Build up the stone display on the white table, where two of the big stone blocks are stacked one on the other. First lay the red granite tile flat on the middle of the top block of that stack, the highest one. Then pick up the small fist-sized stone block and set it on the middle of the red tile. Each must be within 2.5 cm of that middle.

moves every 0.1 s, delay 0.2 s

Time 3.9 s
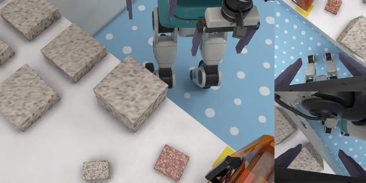C566 R509677402500600500600500506128e440615431 L559673362500600500400500494128e631623377

hold
R500500499
R501498496499502498500
R501495490498506496500
R500492484497510493500
R500488477496513490500e490515507
R498485471496517488500e488519507
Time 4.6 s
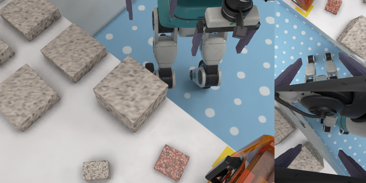C566 R509676400503600498600497502128e439616431 L559673362500600500400500494128e631623377

R495483466496520485500e487525506
R490483460496523483500e486530506
R484483455496526481500e487534504
R479485452498528480500e488539499
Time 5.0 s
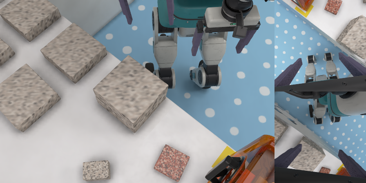C566 R508669385523596488593474473128e432629435 L559673362500600500400500494128e631623377

R474489449501528478500e490542496
R470497447503529477500e493546491
R469506445506529477500
R472516444510528478500e500547480 Le501500500
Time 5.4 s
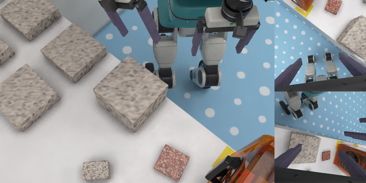C566 R497663364545585473561448440128e428648433 L559673362500600500400500494128e631623377

R477527443513527479500e505544475
R486536443515525481500e510543469
R496545444517522483500e516541463
R507550446519519487500e521535460
